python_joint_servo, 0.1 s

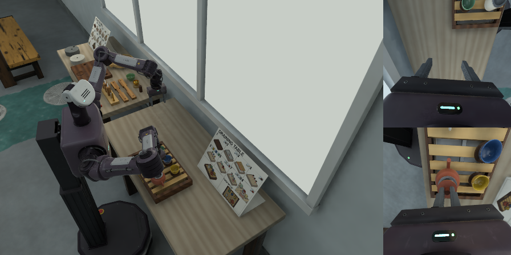R joints 116 32 -114 127 -69 12 68, 362 -102 162, 0 0 -100, 92 40 0, 13. L joints 148 46 -137 103 -82 35 -128, 465 295 314, 0 0 -100, -99 -14 0, 74. Torso joints 730. Base. Camera 269 -1129 1440, 20 70 -69, 96 -28 -1
right.servo_j([2.029, 0.567, -1.995, 2.210, -1.209, 0.206, 1.190])
right.gripper.move(0.013)
left.servo_j([2.576, 0.799, -2.391, 1.805, -1.427, 0.613, -2.227])
left.gripper.move(0.074)
torso.move(0.730)
base.move(0.000, 0.000, 0.000)

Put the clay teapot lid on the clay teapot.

right.servo_j([2.024, 0.564, -1.997, 2.206, -1.207, 0.200, 1.188])
right.gripper.move(0.000)
